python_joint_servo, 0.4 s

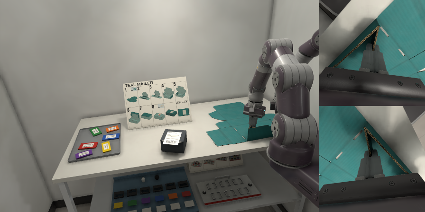R joints -13 30 15 108 -2 28 -39, 418 -112 62, -2 -2 -100, -80 60 0, 4. L joints -22 25 31 90 -1 35 -34, 427 41 64, -1 2 -100, 84 54 0, 3. Torso joints 716. Base. Camera -391 717 659, 89 -19 -41, -25 -96 -9
right.servo_j([-0.222, 0.529, 0.257, 1.894, -0.031, 0.480, -0.680])
right.gripper.move(0.004)
left.servo_j([-0.390, 0.433, 0.539, 1.579, -0.018, 0.604, -0.594])
left.gripper.move(0.003)
torso.move(0.716)
base.move(0.000, 0.000, 0.000)

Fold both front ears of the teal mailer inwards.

right.servo_j([-0.259, 0.506, 0.274, 1.925, -0.010, 0.440, -0.886])
right.gripper.move(0.007)
left.servo_j([-0.424, 0.411, 0.555, 1.607, 0.000, 0.572, -0.800])
left.gripper.move(0.007)
